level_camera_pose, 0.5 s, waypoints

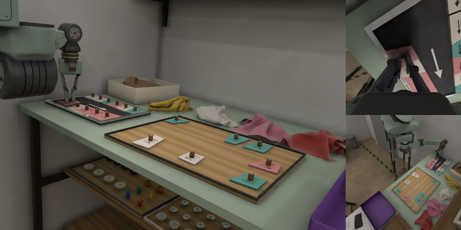R -385 273 1134, 0 100 0, 91 0 42, 11. Base. Camera 319, 3 26 96, 100 -9 0
R404568534500600500591500542011 B500500500

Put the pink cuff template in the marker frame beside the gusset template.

R403570534500600500591500542008
